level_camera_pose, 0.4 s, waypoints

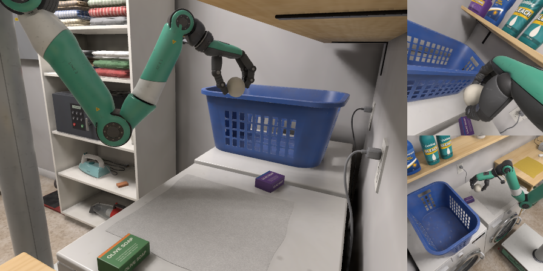R 109 105 939, 29 95 9, 91 -31 27, 53, tips 22 20 153, 30 93 154, 6 92 154. Camera 425, 1 29 96, 100 -2 0
R527526485529595509591469527053t500500500i500500500m500500500

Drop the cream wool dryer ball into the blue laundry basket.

R532518505526596507593473526037t500504500i500497500m500499500
